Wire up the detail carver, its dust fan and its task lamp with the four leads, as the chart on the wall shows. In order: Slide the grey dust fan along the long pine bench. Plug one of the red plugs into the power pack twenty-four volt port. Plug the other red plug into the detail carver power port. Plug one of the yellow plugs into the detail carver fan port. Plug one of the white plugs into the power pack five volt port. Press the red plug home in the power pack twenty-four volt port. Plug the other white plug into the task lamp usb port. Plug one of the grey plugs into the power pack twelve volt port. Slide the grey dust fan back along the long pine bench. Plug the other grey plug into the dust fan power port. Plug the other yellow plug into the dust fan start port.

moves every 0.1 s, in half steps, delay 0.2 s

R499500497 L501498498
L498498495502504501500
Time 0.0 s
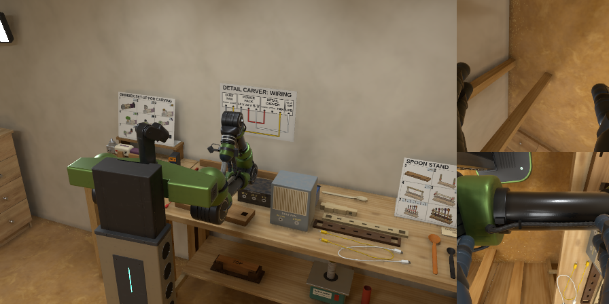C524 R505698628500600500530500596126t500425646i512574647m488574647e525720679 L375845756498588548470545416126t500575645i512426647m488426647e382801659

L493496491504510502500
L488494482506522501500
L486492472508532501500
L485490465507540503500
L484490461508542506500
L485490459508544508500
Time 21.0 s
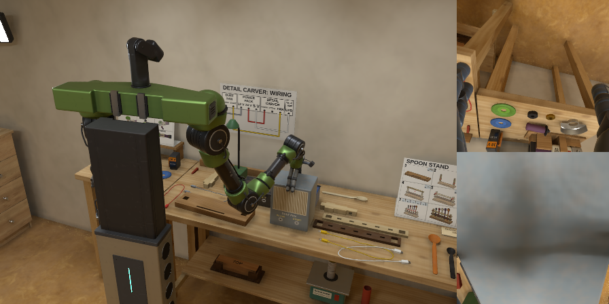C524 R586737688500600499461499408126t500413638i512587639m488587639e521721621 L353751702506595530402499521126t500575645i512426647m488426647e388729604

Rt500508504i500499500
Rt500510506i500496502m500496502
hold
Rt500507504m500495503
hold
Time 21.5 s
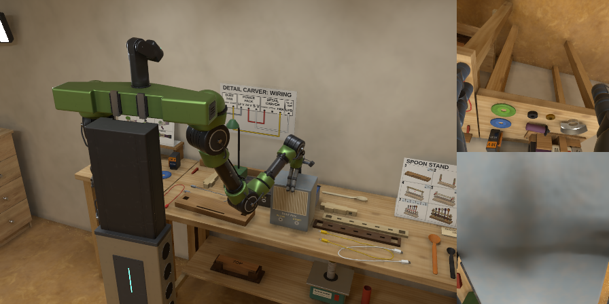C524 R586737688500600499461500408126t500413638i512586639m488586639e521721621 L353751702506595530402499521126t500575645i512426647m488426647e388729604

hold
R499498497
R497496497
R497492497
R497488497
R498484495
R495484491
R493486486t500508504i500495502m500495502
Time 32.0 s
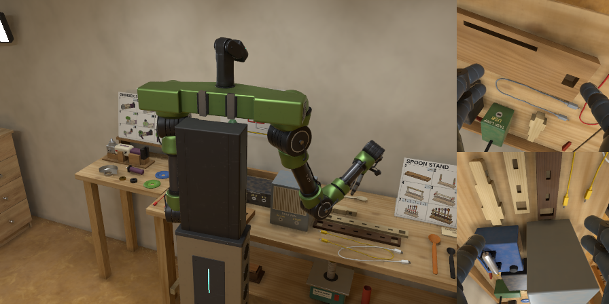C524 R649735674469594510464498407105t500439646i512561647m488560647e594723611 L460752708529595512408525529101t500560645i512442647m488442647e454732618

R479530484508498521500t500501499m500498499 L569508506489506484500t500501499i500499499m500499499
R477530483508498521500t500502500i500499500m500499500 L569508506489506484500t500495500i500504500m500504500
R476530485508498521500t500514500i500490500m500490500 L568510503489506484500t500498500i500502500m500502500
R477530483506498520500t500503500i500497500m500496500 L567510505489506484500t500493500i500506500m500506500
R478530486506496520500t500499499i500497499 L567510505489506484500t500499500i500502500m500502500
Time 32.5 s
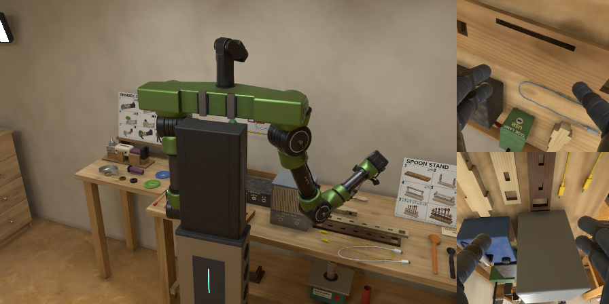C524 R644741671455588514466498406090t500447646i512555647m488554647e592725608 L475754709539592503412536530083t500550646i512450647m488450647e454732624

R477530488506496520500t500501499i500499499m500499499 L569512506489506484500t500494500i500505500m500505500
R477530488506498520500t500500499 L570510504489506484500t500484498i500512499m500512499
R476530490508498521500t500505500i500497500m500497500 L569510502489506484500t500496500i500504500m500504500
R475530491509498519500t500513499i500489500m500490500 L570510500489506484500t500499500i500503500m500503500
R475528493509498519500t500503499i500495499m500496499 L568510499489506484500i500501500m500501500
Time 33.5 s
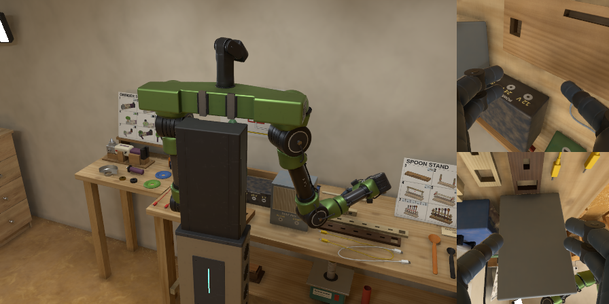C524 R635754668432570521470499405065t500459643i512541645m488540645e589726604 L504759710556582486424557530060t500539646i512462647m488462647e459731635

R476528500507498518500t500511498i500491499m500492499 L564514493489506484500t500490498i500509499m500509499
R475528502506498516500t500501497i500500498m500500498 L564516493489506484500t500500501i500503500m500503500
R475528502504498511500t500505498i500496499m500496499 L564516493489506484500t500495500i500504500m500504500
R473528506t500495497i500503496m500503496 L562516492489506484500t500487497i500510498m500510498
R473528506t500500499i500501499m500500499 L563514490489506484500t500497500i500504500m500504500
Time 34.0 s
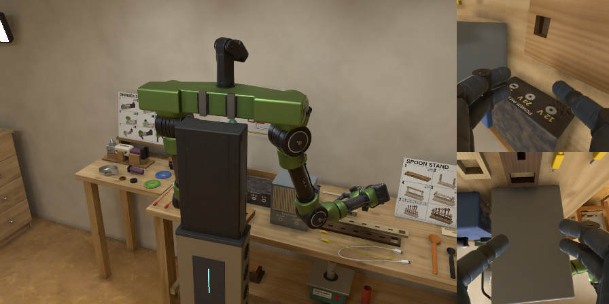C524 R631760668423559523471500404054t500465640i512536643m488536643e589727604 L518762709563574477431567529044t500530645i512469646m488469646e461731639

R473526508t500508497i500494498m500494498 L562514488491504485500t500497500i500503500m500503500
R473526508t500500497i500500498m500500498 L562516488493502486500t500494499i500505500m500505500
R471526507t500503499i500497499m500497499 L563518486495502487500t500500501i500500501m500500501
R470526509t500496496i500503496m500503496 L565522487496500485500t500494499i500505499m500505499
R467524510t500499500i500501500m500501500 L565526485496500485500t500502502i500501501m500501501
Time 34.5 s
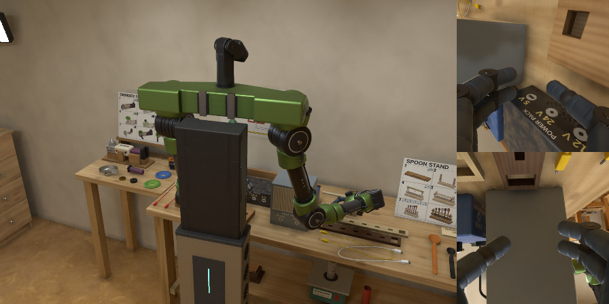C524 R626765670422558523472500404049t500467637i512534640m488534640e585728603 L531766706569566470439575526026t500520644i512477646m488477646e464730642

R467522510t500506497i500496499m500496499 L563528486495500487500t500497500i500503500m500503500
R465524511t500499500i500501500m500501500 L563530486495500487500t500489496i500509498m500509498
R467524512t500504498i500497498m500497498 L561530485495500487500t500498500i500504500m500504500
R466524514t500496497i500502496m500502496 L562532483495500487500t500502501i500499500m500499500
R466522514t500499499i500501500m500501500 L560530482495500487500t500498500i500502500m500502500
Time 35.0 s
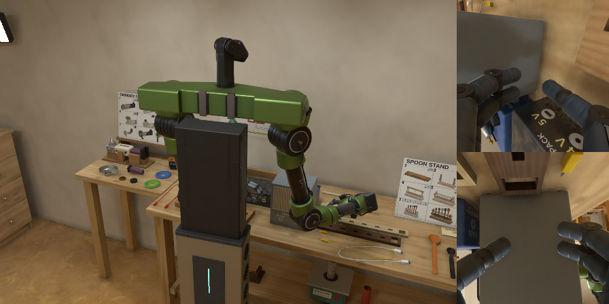C524 R620771672422558523472500404048t500468635i512533638m488533638e581729602 L544771704575558468447581523014t500514643i512483645m488483645e467729644

R469518511t500506497i500496499m500496499 L551526483497500488500t500500501i500501501m500501501
R476514511t500500499i500500499m500500499 L538520488498498490500t500496498i500504499m500504499
Rt500505498i500496498m500496498 L523512492t500487494i500511496m500511496
Rt500495499i500502496m500502496 Lt500500501i500501500m500501500
R496500500i500502497m500502497 Lt500496499i500504499m500504499
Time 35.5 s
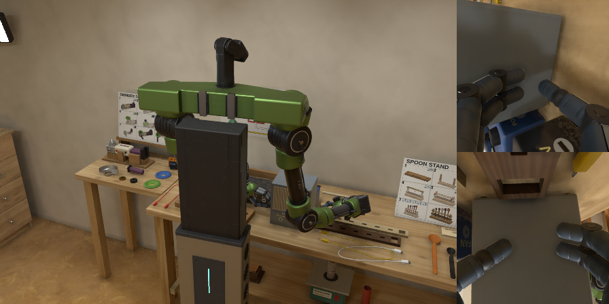C524 R614775675422558523472500404044t500470631i512531635m488531635e578730602 L555777701579551466453586521011t500513643i512485645m488485645e469729645

Lt500509504i500495503m500495503
Rt500498500
hold
hold
hold
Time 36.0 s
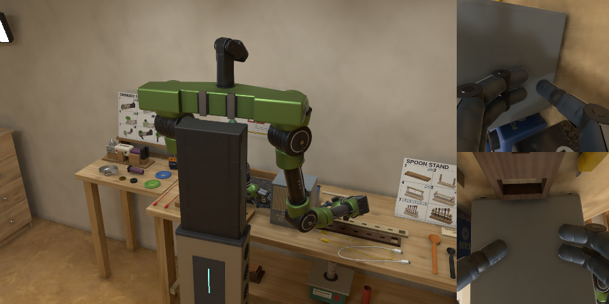C524 R614775676422558523472500404050t500466631i512533632m488533632e578730602 L557777700579551466454586520012t500515645i512486646m488486646e470729645

L496498498
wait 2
R496498500
R493500501 L499498497
R488500502 L500500496
R486500503 L502500494
R483500504 L504500495
R482500505 L504498495
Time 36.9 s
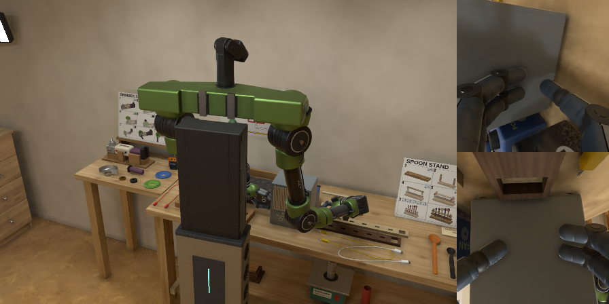C524 R613775676422558523472500404050t500466631i512533632m488533632e577730602 L557777700579551466454586520014t500517645i512485647m488485647e469729645

R482500505 L504498495
R484500506 L504498495
R484502506 L504498495
R482502505 L504498495
R483502504
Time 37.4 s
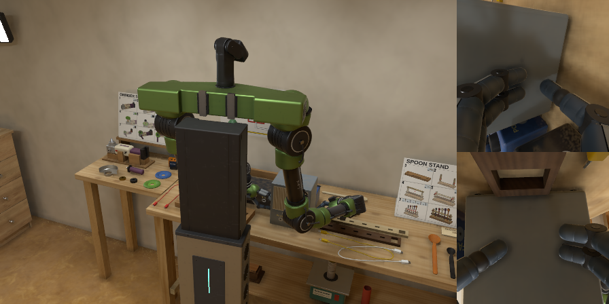C524 R610776677422558523472500404050t500466631i512533632m488533632e576730601 L558777699579551466454586520014t500517645i512485647m488485647e470729645

R481502503t500499501 L502498496
L502500496
Rt500498502 Li500498501m500498501
Li500497501m500497501
Li500496501m500496501
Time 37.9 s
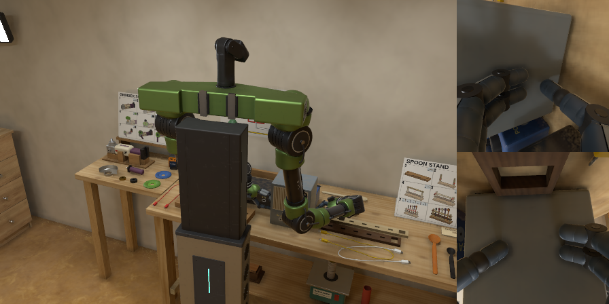C524 R609776678422558524471500404049t500467630i512533632m488533632e575730601 L558777699579551466454586521013t500517645i512487646m488487646e470729645

Rt500497503
Rm500499501 Li500495502m500495502
Rt500496503 L503500497
L507500494i500495502m500495502
R481500503 L509498493i500495502m500495502
R483498504499496502500t500495503 L509496493i500494502m500494502
R482496501 L508494492
R481494498 L507494490i500492503m500492503
R479492493t500494503 L502492486
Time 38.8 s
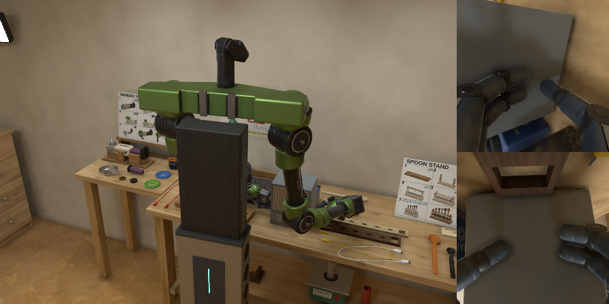C524 R609776678422558524470500404049t500468630i512533632m488533632e575730601 L559777699580550466454586520012t500517645i512488645m488488645e470729645

R476492490 L500492480i500490504m500490504
R472492484 L496494474i500488504m500488504
R469494476t500496502 L494496469i500487504m500487504
R467496470t500498502 L494498465i500486505m500485505
R466498468t500501501 L493498462498502499500i500485505m500485505
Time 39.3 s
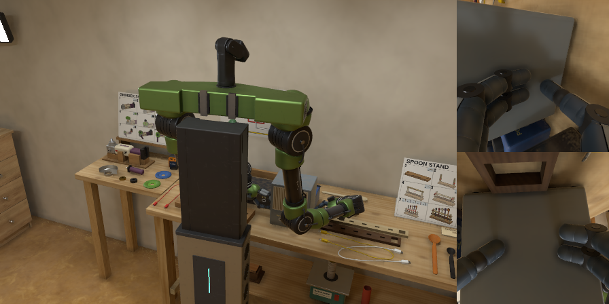C524 R609775676423558525469500405054t500461632i512533632m488532632e573731599 L558776697580551467453586520010t500517645i512489645m488489645e468729642

R468500473t500504501 L495498465i500485505m500484505
R471500481t500507501m500501501 Li500484504
Rt500508500m500502501 Lm500484504
Rt500509500 L506498485i500484504m500483504
Rt500509500m500503501 Li500484504
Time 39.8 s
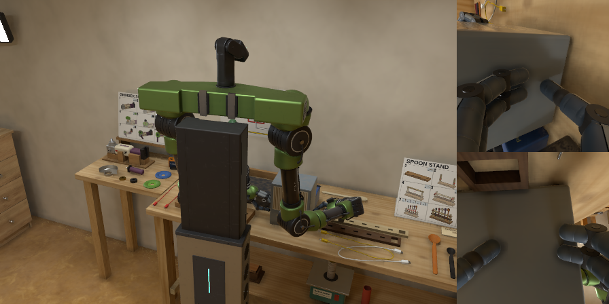C524 R607774672423558525469500405055t500460632i512533632m488531632e570731597 L556776693580550467454586520012t500517645i512487646m488487646e466730639

Rt500507500 Li500483504m500483504
R480502496t500506500m500504502 Lm500482504
R488502493m500505502 L505498489
R496502489t500503500 L502498490i500483504
R506502487t500501500m500506502 L499498493i500483504m500482504
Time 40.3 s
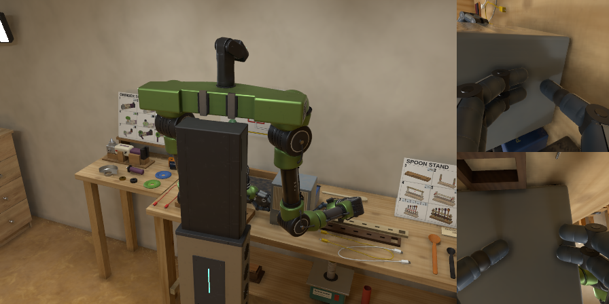C524 R607774672422558524471500404046t500469631i512533632m488531631e570731597 L555776693580550466454586519013t500517645i512486646m488486646e466730639

R516502489500494500500 L495498496m500483504
R523502501500492500500t500498500 L494498498m500485504
R528502516500488500500t500497500m500498499 L496500500m500488503
R529502534500486500500t500497500m500497499 L498500499i500492502m500491502
R528502547500486500500 L498498499i500495501m500493501
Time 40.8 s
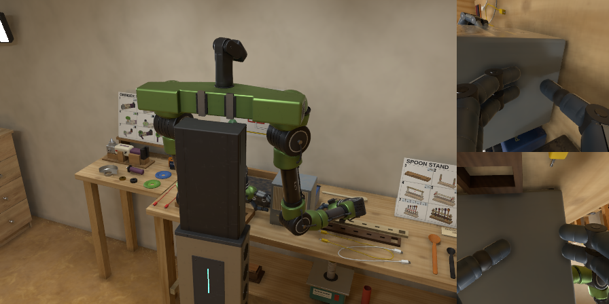C524 R609775671421558521475500403049t500468631i512533632m488536633e574731599 L554776693580550466454586520022t500517645i512477649m488478649e465730639

R528500556501486498500 L498500495i500497501m500495501
R527500559501486498500t500499500 L498500490i500499501m500497501
R526500561501486498500 L496504485i500501500m500499500
R523500558500486500500 L494504480i500503499m500501500
R519500547500486500500 L494506478i500504499m500503500
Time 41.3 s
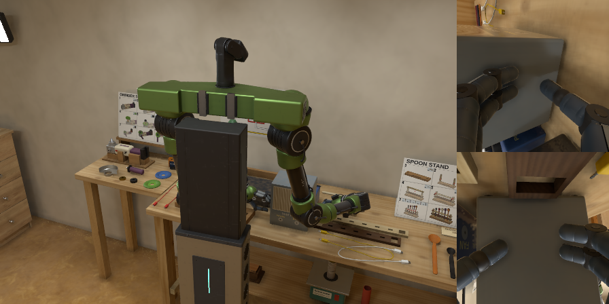C524 R615776682419558512485500401050t500466631i512533632m488534632e587726609 L553776693580550466454586520023t500517645i512476649m488476649e465730638

R512500538500486500500 L495504482i500506498m500503499
R500498526501490498500 L496504485i500506498m500504499
R485498520501492498500 L498502490m500503499
R473498512 L501500494m500504499
R467498510 L502498494
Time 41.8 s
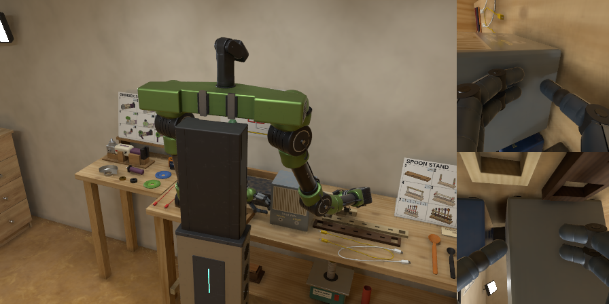C524 R617776689418557505493500400050t500466631i512533632m488534632e595721618 L553777689579550466454586520017t500517645i512483647m488481648e463731636

R470498504 L504498495
R477496499 L507498494
R482496492 L509500495
R487498490
R489500491 L506500496
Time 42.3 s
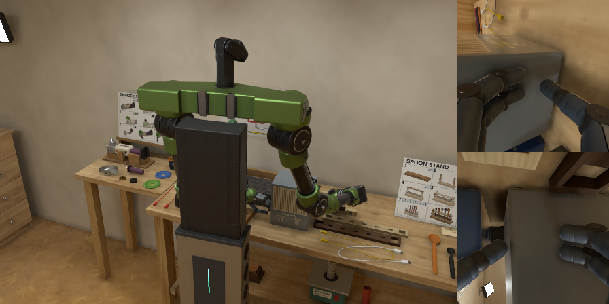C524 R612776690419558505494500400050t500466631i512533632m488534632e591723617 L554777689579550466454586520014t500517645i512485646m488486646e464731636

hold
Li500498501m500496501
Li500497502
Li500496502m500495502
Rt500501500m500502502 Lm500494502
R492498494 L502500494i500495502m500493502
R491498492 L501500492i500494502
R489500486m500502503 L499500487i500494503m500492503
R486500483t500502500 L495498481i500494503
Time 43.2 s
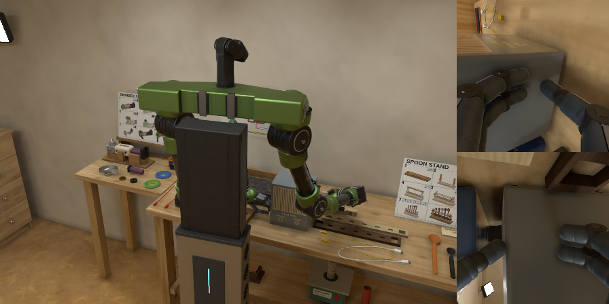C524 R612776690418558505495500400051t500465631i512533632m488532631e590724616 L554777689579550466454587520012t500517645i512487646m488487645e464731636

R484500478t500503500 L493498475i500493503m500492503
R479500473 L493498471m500492503
R477500468t500506499m500502502 L494498469i500493502m500492503
R474500465t500509499m500502501 L492498468i500492502m500491503
R474502465t500511499 L492496468
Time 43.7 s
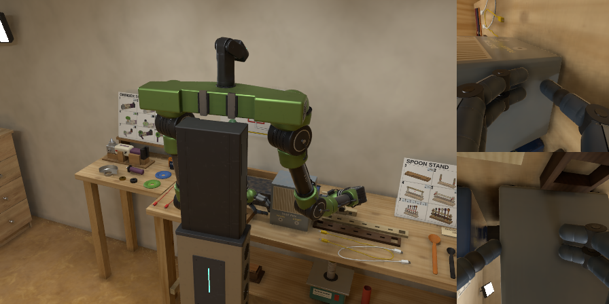C524 R612775688419558505494501400056t500460632i512533632m488533633e589725614 L553777687580550466454586520013t500517645i512486647m488486646e462731634

R472502464t500513498 L492496468
R473502467t500514498m500499500 L491498470i500491502
R474502469t500515498 L494498473m500490503
R476502474t500515497 L496500479i500490503
Rt500516497m500497500
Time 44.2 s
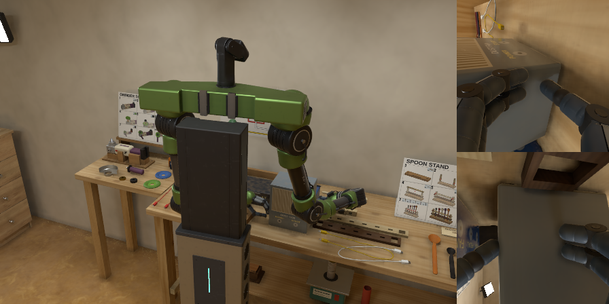C524 R610775683419558506493500400057t500460632i512533632m488536633e585727610 L551777682579550466454586520013t500517645i512487646m488486646e459732630

R480502485m500496500 Li500490503m500490503
Rt500515497m500495500 L504498491
Rm500493499 Li500490503
R482502490
Rt500513497m500492499 Li500489504
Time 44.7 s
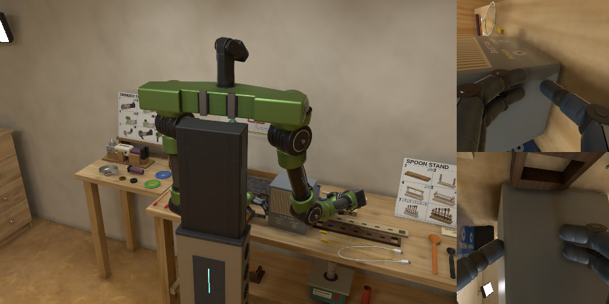C524 R609775681419558505494500400053t500466631i512533632m488538633e584727609 L549778680579550466454586520014t500517645i512486646m488485647e458732628

R480502487m500491499 L504498491
R477502482m500490499 L504498486
R474502474 L502498481
R472502470m500490499 L501498478i500488504
R469502465m500490499 L500498474
R468502462 L499498471
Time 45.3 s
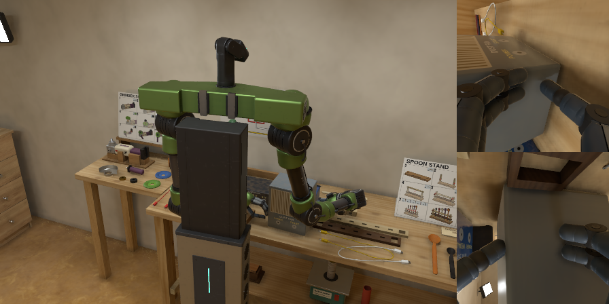C524 R609775680419558505494500400051t500466631i512533632m488535632e583728608 L549777679579550466454586520014t500517645i512486646m488485647e457732627

R465502461 L498498469i500487504
R463502460 L496498468i500486504
R460504456m500493501 L494498465
R460504456 L493498460i500485504
R458504456m500494501 L492498457
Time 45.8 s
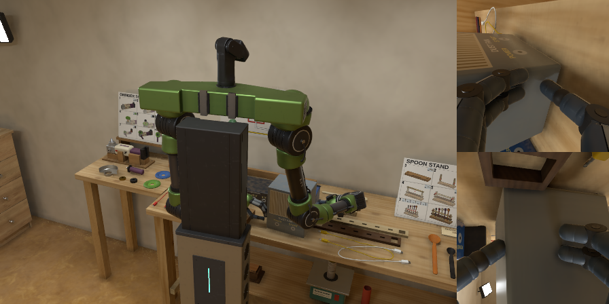C524 R607775675419558506493501400049t500466631i512533632m488532630e579729604 L547777675579550466454586520014t500517645i512487646m488485647e454732624

R458502456m500495502 L492500457i500484504
R458502456 L492500459i500483505
R459502458m500496502 L493500460i500482505
R459504458 L492500457m500490502
R458504456t500512498m500497502 L492500457i500481505
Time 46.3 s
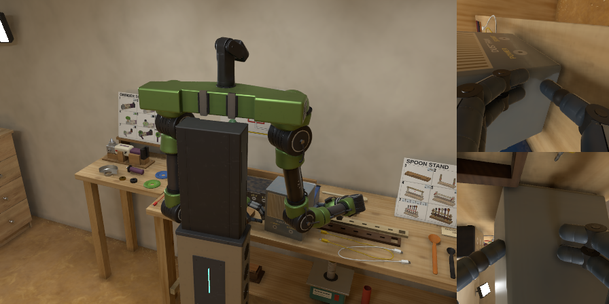C524 R604775668419558506493501400049t500466631i512533632m488531631e574730600 L544777669580550466454586520013t500517645i512487645m488485647e450732619

R458504456 L492498457i500480505
R459504458m500498502 L496498459m500490503
R461504464 L498498464i500479505
R463502469t500511498 L500498470
Li500478506
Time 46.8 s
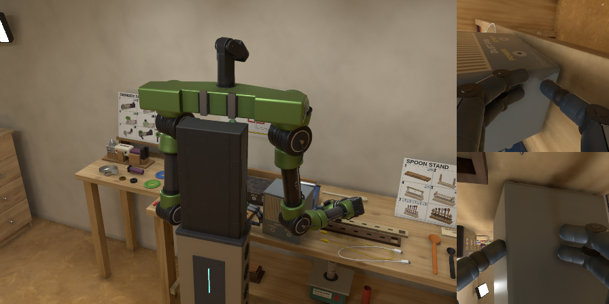C524 R601775662419558505494501400049t500467631i512533632m488532631e570731597 L541778663579550466454586520013t500517645i512487645m488484646e445731614

Rm500498502 Li500477506
R472502488t500510498 Li500476506
Rt500509498 Lm500490504
Li500475506
Rt500507499m500496502
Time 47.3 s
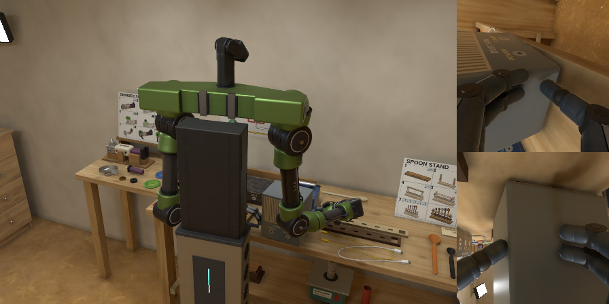C524 R599775660419558505494500400048t500469630i512533632m488534632e569732596 L540778660579550465454586520014t500517645i512487646m488484646e444731613

R482502492 L505498498i500474505m500491503
R489502491t500506499m500495502 L490496502
R502502490 L467496510502500501500i500474505
R517504490t500505500 L442494518503500503500i500476505
R531502489499500497500t500506498m500496500 L420492524504500506500i500483503m500502499
R541500492499500493500t500505498m500500499 L408490526504500511500i500506499m500507497
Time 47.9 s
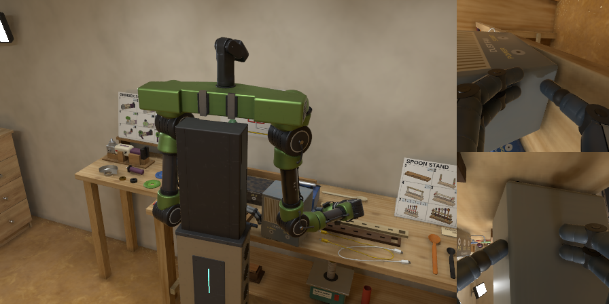C524 R600775659418557505495500400048t500468631i512533632m488532633e570731597 L537777662579550466454586520025t500517645i512472650m488477649e443731611

R544492495500500489500t500500499i500499500m500503500 L406486527505500513500i500519496m500508497
R545484498500500485500t500497500i500499499m500502498 L404480526505500513500i500519496
R544476499499500482500t500496500i500498499 L402476525507500514500i500512497
R541470500498498480500i500499499m500500498 L402474525506500516500i500506498m500501500
R539462501500498480500t500499500i500499499m500499499 L404472526506500516500
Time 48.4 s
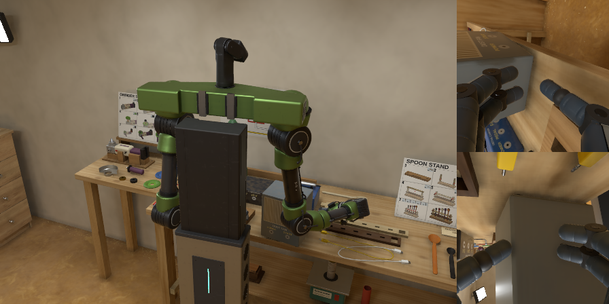C524 R607775658421561505494500400045t500470630i512533632m488532633e574731598 L521775667576556467449583523018t500517645i512478648m488483646e444730606

R538458503500498480500 L405470524504500515500
R535454504500498480500t500501500i500499500m500499500 L405470524505500513500
R533452504498498480500i500499500 L405472524507500514500
R532448503498498480500t500502500m500499500 L403476523506500516500
R527448503500498480500t500504498i500497499m500497499 L402478525508498517500
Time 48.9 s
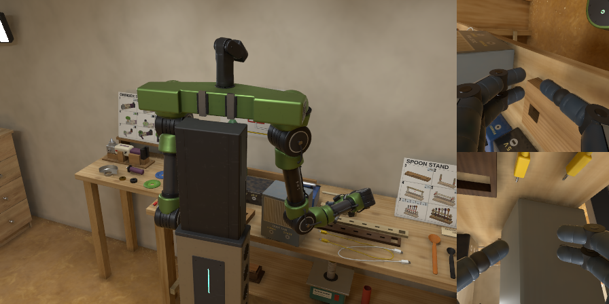C524 R616768659430571503495500400046t500468630i512531631m488531631e577730600 L502770672570564470441576526015t500517645i512484646m488484646e448729602

R522448505500498480500t500501500i500499500m500499500 L400482524511496520500
R515450506500498480500t500504499i500497499m500497499 L401484527516492524500
R510454507501496478500t500500501i500499500m500499500 L403486528519490526500
R508456506501496478500t500503500i500498500m500498500 L403486528521488527500
R508458508501494478500t500500501i500499501m500499501 L403484528521488527500
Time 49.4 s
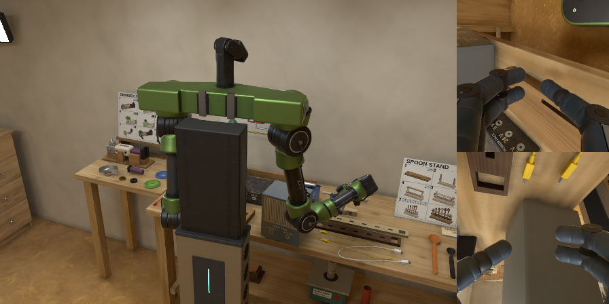C524 R622757660442581502497500400039t500472629i512528630m488528630e579730601 L480766679562576477430566530015t500517645i512484646m488484646e453729601

R508460508502492479500 L403484528520488528500
R506460507502492479500i500499500 L403484528520488528500
R504458506502492479500i500499500 L405486528520488528500
R504456506501492478500t500501500i500499500m500499500 L403486528520488528500
R504456506501492478500i500499500 L403486528520488528500
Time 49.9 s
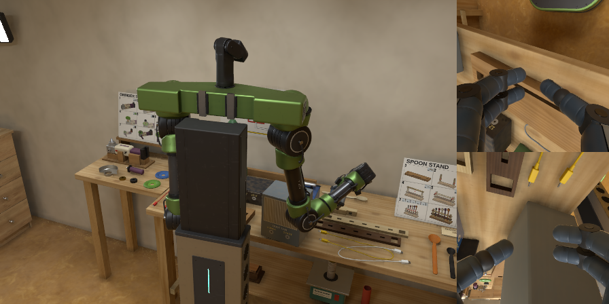C524 R624750662455589500502501400038t500472630i512527631m488527631e579729602 L461763685548587494418547531015t500517645i512484646m488484646e457729600

R504456506501492478500t500502499m500499499 L403486528523488527500
R501458507502492479500t500504498i500497499m500497499 L405486528523488527500
R501458507502492479500t500502500i500499500m500499500 L406488527523486527500
R501458507502492479500t500504499i500497499m500497499 L406490527520486528500
R499456506501492478500t500500501i500499500m500499500 L406492527520486528500
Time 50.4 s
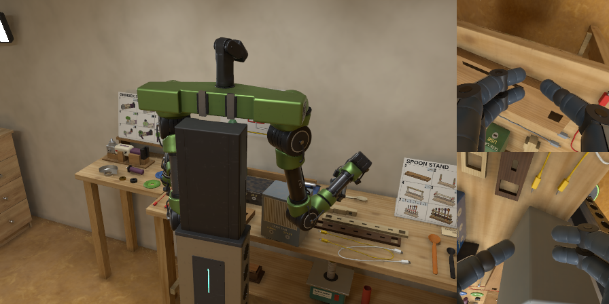C524 R625741663469595499507501400033t500475629i512525630m488525630e580729604 L442761692531594511408527530015t500517645i512484646m488484646e461729600

R499458506501492478500t500503499i500497499m500497499 L405494528520488528500
R499462506500494480500t500499501i500499501m500499501 L412494527519490526500
R500468504501494483500 L426494525516490522500
R499476502 L449494517513492516500
R498486499501498494500 L470496509
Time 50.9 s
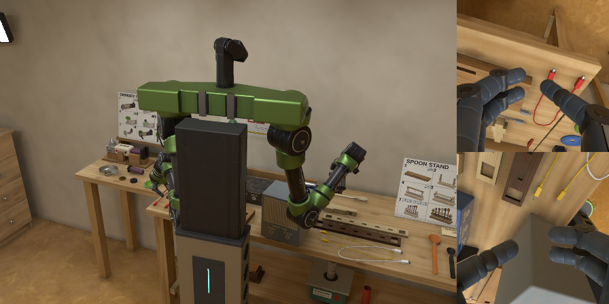C524 R625733665483598498512500401029t500477629i512523630m488523630e581728606 L423759698512596526403506524015t500517645i512484646m488484646e463729602

hold
L494500499502500501500
L498500499
hold
R498498499
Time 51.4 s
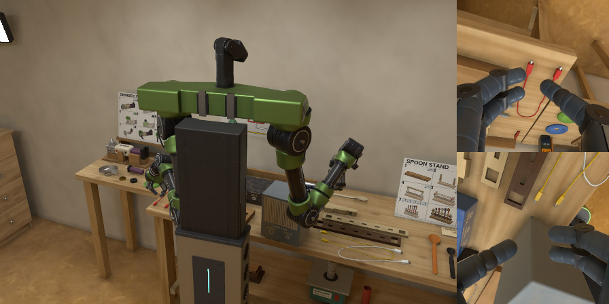C524 R626731665487599498514500401030t500476630i512523631m488523631e581728607 L418759700506595530402500521015t500517645i512484646m488484646e463729602

R498488499e500490500 L499490497e500490500
R499472497e500472500 L499472497e500474500
R499452497e502456501 L499452497e499456502
R499440497e504446502 L499440497e499448502
R499436497e505442504 L498438499e498446504
R498442499e502444501 L498444499e499444502
